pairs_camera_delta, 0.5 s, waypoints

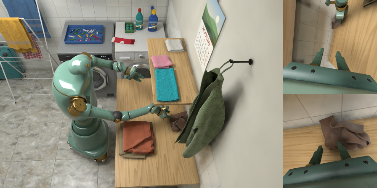R 239 176 1813, 71 30 64, 20 78 -59, 48. L 0 -125 1789, 85 46 27, -50 51 70, 40. Base. Camera 2450, 3 -60 -80

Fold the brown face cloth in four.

R: position x=+11 y=+22 z=+27 | L: position x=+0 y=+0 z=+0
